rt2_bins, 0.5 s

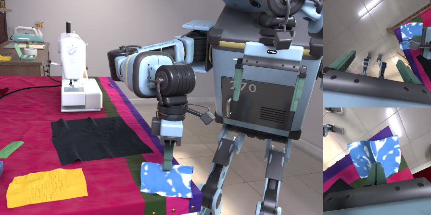R 565 -130 43, 1 0 -100, 90 43 1, 2. L 495 57 226, 0 0 -100, 0 -100 0, 110. Camera 1134 108 375, -87 -40 -29, -44 89 7

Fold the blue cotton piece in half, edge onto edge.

0 119 124 161 127 128 134 247 128 128 128 128 128 128 0
